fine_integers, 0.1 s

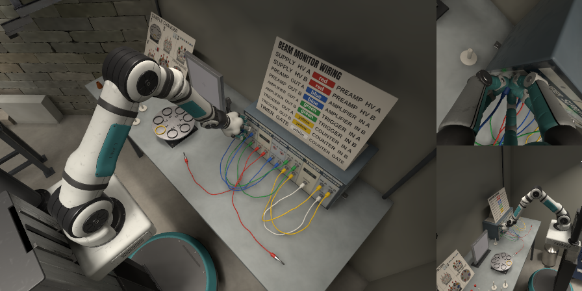R 700 60 151, 64 -10 -76, -22 -97 -6, 9, tips 0 -12 143, 8 -3 142, 6 8 142, -5 15 144, -12 -8 144. Base. Camera 186 -435 1064, 34 46 -82, 74 -67 -7
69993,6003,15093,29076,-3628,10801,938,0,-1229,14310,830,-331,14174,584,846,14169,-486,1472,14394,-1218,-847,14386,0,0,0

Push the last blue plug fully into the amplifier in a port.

70408,5958,15205,29061,-3639,10834,0,0,-929,14210,429,-131,13974,384,446,13969,-286,472,13994,-518,-147,13986,9,4,0
